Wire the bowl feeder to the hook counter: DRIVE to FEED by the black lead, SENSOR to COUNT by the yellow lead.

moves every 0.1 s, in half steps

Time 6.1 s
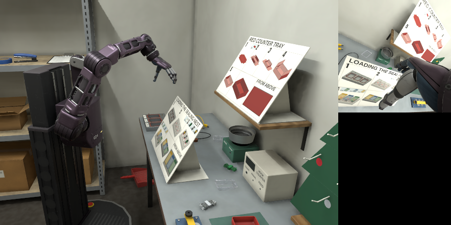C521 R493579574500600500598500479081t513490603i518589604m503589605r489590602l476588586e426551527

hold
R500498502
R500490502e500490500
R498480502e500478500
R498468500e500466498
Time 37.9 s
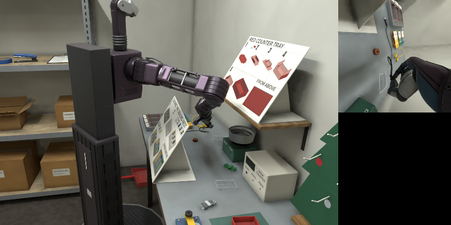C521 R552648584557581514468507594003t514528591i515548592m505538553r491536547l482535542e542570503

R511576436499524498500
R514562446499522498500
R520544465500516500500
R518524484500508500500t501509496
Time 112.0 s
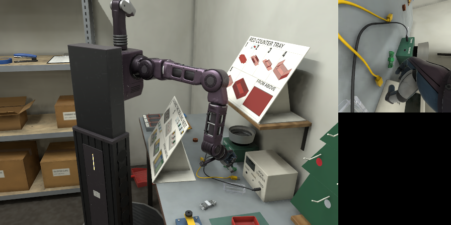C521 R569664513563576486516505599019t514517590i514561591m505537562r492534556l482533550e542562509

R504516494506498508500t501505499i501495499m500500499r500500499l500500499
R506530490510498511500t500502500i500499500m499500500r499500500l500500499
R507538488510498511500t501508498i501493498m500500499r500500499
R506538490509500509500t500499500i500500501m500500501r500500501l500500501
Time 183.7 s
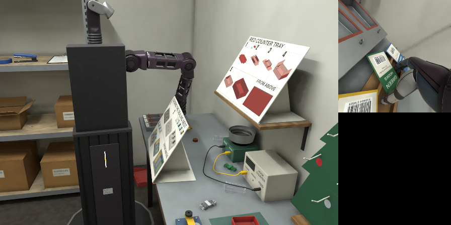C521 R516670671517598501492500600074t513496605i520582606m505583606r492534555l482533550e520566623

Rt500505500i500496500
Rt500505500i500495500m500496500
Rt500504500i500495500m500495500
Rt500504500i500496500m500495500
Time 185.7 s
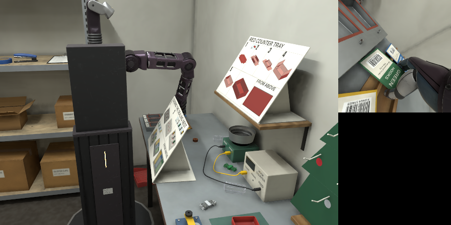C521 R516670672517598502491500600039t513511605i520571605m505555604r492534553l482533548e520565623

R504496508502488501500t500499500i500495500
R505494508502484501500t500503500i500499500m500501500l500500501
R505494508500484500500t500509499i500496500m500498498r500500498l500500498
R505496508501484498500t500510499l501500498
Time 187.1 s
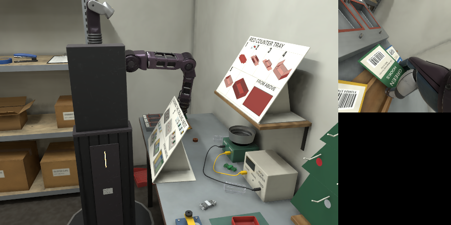C521 R519669674517598506473499596031t513514604i519565605m505552605r492534549l482534544e520566623

R497498501t500502500i500499500r500500501l500499500
R499500504t500499500i500501500m500501500
R501500504t500497500i500504500m500503500r500500501
R503498503t500496500i500506500m500506500
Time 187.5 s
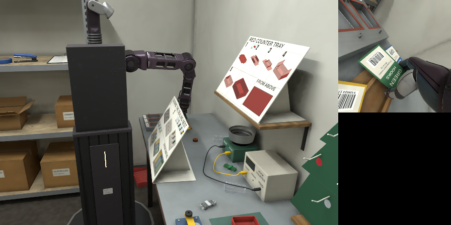C521 R519670675516598506473499596036t512511605i520568605m505552604r492534550l482533544e520566623

Rt500490500i500511500m500524501r500500502l500500502
R501498503t500492500i500507500m500527500r500500504l500500503
Rt500497500i500501500m499526499
Rm499515498r500500503
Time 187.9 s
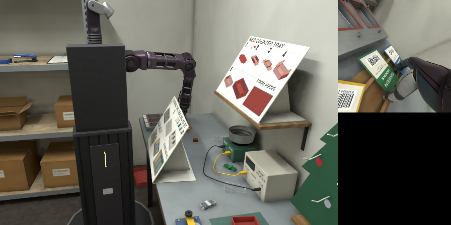C521 R520669675517598506473499596060t513504605i520575605m506577604r492534553l482533547e520566623

Rt500504500i500499500m500498500r500500502l500500503
Rt500508500i500498500m500488501r500500499l501501501
Rm500486501r500500498l501501498
Ri500496500m500492501l501500498
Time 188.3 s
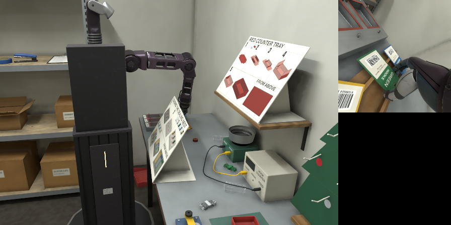C521 R520669675517598506473499596053t513508605i520575605m505572604r492534553l482533548e520566623

Rt500504500m500499500l500500499
Rt500501500i500499500m500502500r500500501l500500501
Rt500498500i500502500m500504500
Rt500496500i500504500m500506500l500500501
Rt500495500i500505500m500507500l500500501
Ri500503500
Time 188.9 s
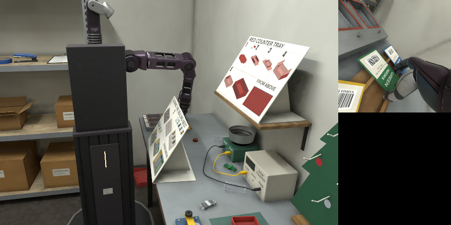C521 R520669675517598506473499596061t513504605i520579605m505576604r492534554l482533548e520566623

Rt500497500i500501500m500505500
Ri500499500
Rm500503500
hold
R498496499m500502500
R498486499
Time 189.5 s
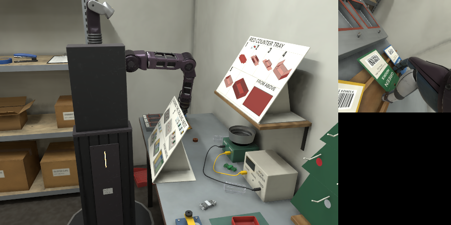C521 R520669675517598506473499596065t513502605i520579605m505581604r492534554l482533549e520566623

R496476499t500499500m500500501
R495468496500504500500m500499501
R495466490499512502500t499498500r500500501l500500501
R493476478501526503500m500499500
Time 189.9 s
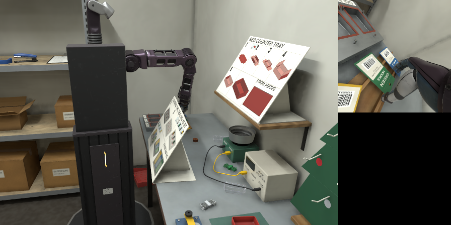C521 R520663674516599505477499597066t513501605i520579605m505580605r492534554l482533549e521560622

R493488468501536503500m500499500r500500501
R493496461499544502500r500500501
R491500461499546502500
R493502459499546502500
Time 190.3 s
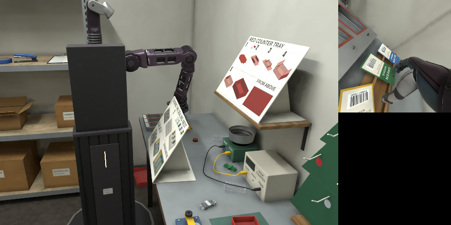C521 R518662666515599500510498599067t512500605i520579605m505579605r492534555l482533550e521556622

R494502457499548502500
R494502457499548502500
R492500459499548502500
R491500461499546502500
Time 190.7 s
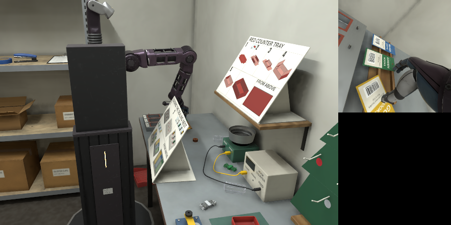C521 R517662657513599495543499590067t512500605i520579605m505579605r492534555l482533550e521556622

R491500461499546502500
R492500459499546502500
R493500461499544502500
R494502470499534502500
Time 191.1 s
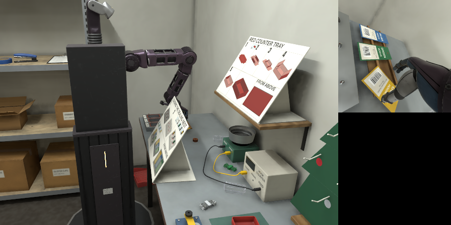C521 R516663649509599492569500572067t512500605i520579605m505579605r492534555l482533550e521558622

R497502480500524500500
R498500489500512500500
hold
hold
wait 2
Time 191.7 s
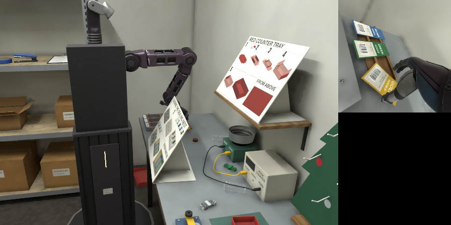C521 R516663647508599491575500567067t512500605i520579605m505579605r492534555l482533550e521558622

R498506499
R498514499
R498522499
R500526500
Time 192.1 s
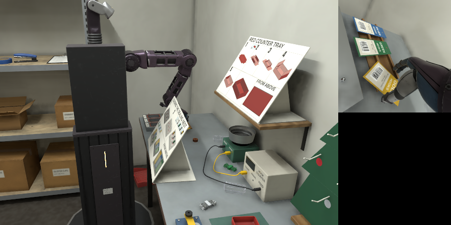C521 R516666647508599491575500567067t512500605i520579605m505579605r492534555l482533550e521561622

R500526500
R501522498
R498516499
R498510499
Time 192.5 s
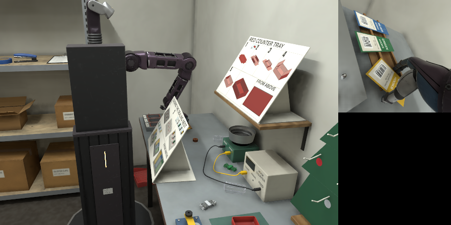C521 R517670647508599491575500567067t512500605i520579605m505579605r492534555l482533550e521565622

hold
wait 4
R497500501t500503500i500495500m500495500
hold
Rt500503500i500495500m500495500
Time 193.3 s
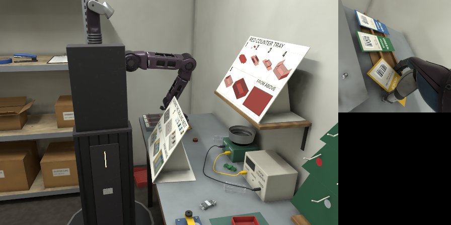C521 R516671647508599491575500567061t512502605i520575605m505576605r492534555l482533550e521566622

Rt500503500i500497500m500497500
Rt500503500
Rt500503500
Rt500501500i500498500m500498500
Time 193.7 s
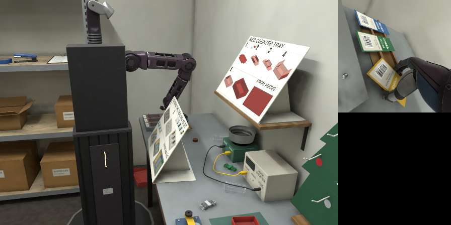C521 R516671647508599491575500567056t513504605i520572605m505573605r492534555l482533550e521566622

Rt500506500i500496500m500496500r500500498l500500499
Ri500496500l500500498
Rt500507500i500496500m500496500r500500497l501500498
Ri500495500m500496500l501500498
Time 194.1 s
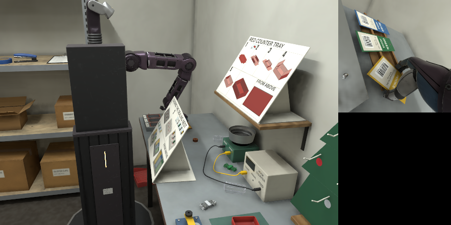C521 R516671647508599491575500567049t512508605i520570605m505569605r492534553l482533548e521566622

Rt500503500i500496500r500500498l500500498
Rt501502500m500499500r500501498
Rt501501500
Rt501501500i500498500m500501500r500501500
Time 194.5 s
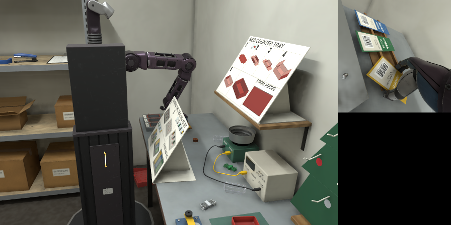C521 R516671647508599491575500567047t512508605i520569605m505567605r492534551l482533546e521566622

Rt500501500r500500501l500500501
Rt500501500i500499500m500501500r500500502
R498498499500498500500l501500502
R500496500498494499500t500501500r500500502
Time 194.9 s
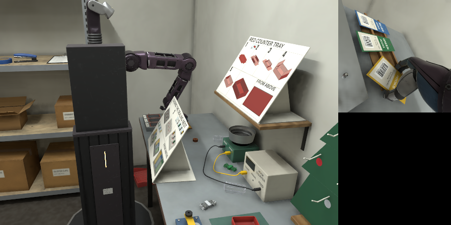C521 R516671647508599491574500567049t513507605i520569605m505568605r492535552l482533547e521566622

R500494500499488497500
R501494503499480497500l500500501
R502496505498474499500t501501500
R504496506500470500500m500501500
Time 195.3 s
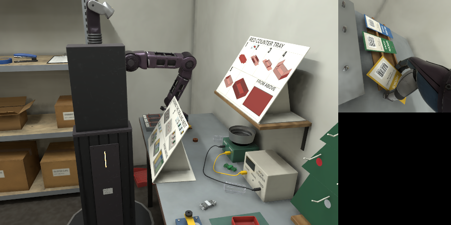C521 R517670647510599491563500578049t513507605i520569605m505568605r492535554l482533549e521564622

R504496506500468500500
R504498506500468500500t500501500
R502498505500468500500
R502498505500466500500r500499501
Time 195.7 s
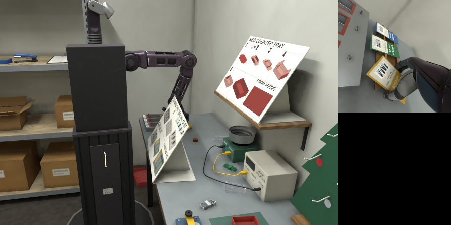C521 R518670648512599494543500590050t513506605i520569605m505569605r492534554l482533549e521562622

R502498507500468500500
R502500511500468500500
R502500513500466500500
R500500513502468501500
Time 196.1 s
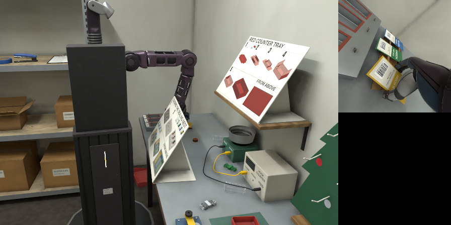C521 R519670650513599497523500597050t513506605i520569605m505569605r492534555l482533549e521561621

R500500513502468501500
R502500513499468502500
R502500513499470502500
R500500513500472500500
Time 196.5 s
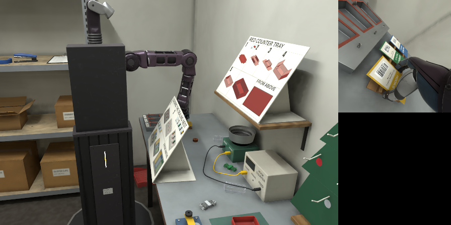C521 R519670652513599500501500600050t513506605i520569605m505569605r492534555l482533549e521560621

R498500510500478500500
R499502508500486500500
R498502506
R497500503
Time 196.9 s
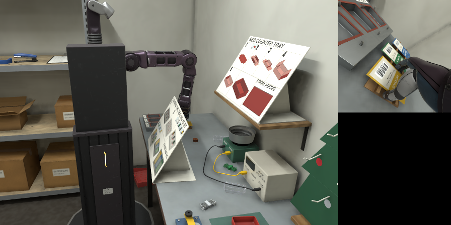C521 R519670654513599501489500599050t513506605i520569605m505569605r492534555l482533549e521561621

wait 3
Rt500501500
Rt499500500i500499500
R497498501t500498500i500502500m500502500
Rt500495500i500505500m500505500
Rt500492500i500511500m500510500
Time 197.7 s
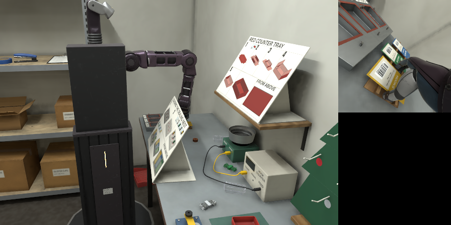C521 R519670654513599501490500599053t513504605i520570605m505570605r492534555l482533549e521561621

Rt500495500i500509500l500500501
Rr500500501
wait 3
R498498499
hold
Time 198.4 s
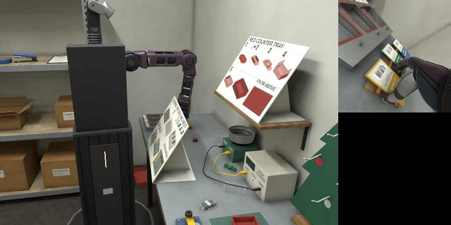C521 R519670654513599501490500599067t512499605i520579605m505579605r492534556l482533550e521561621

R498492499
R498482499
R496466501
R491450501500504500500
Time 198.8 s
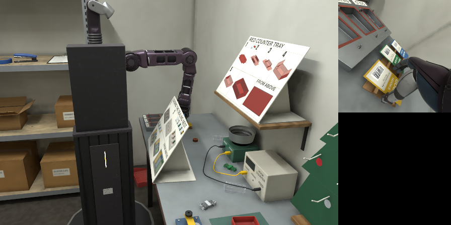C521 R519667654513599501490500599067t512499605i520579605m505579605r492534556l482533550e521557621

R485434505500510500500
R478420507499516502500
R476412508499518502500
R474410508500520500500
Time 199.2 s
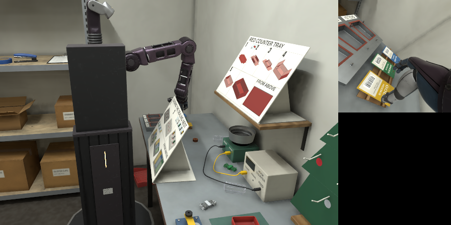C521 R516651655512599500500500600067t512499605i520579605m505579605r492534556l482533550e519542621

R476422506500518500500
R483442507500514500500
R490464505500508500500
hold
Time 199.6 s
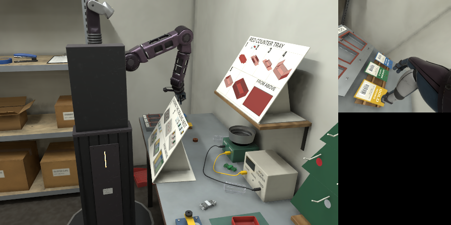C521 R513638656512599499510500600067t512499605i520579605m505579605r492534556l482533550e514530621

hold
hold
hold
hold
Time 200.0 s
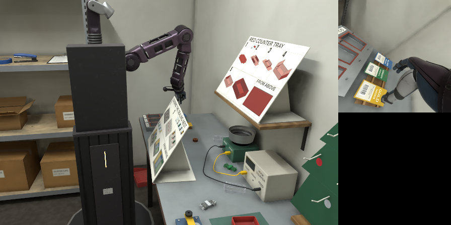C521 R513638656512599499510500600067t512499605i520579605m505579605r492534556l482533550e514529621

hold
hold
hold
hold
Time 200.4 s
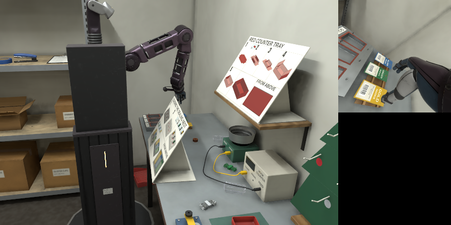C521 R513638656512599499510500600067t512499605i520579605m505579605r492534556l482533550e514529621

hold
hold
hold
hold
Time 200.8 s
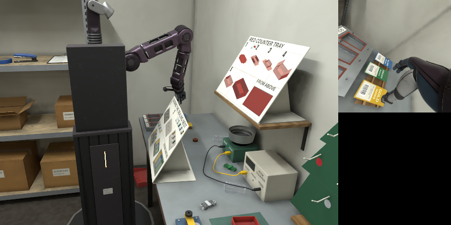C521 R513638656512599499510500600067t512499605i520579605m505579605r492534556l482533550e514529621

done
